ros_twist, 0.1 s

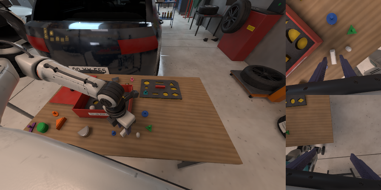R 336 -381 333, 0 0 -100, 0 -100 0, 128. L 297 165 48, 0 0 -100, -35 -94 0, 46. Base. Head 17 49. Camera 144 23 522, 62 19 -76, 30 -96 0

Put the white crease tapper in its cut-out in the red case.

right_twist: {linear: {x: 0.000, y: 0.000, z: 0.000}, angular: {x: 0.00, y: 0.00, z: 0.00}}
right_gripper: {position: 0.128}
left_twist: {linear: {x: 0.004, y: 0.002, z: -0.069}, angular: {x: 0.00, y: 0.00, z: 0.00}}
left_gripper: {position: 0.046}
cmd_vel: {linear: {x: 0.000, y: 0.000}, angular: {z: 0.00}}
head: {pan: 0.00, tilt: 0.00}
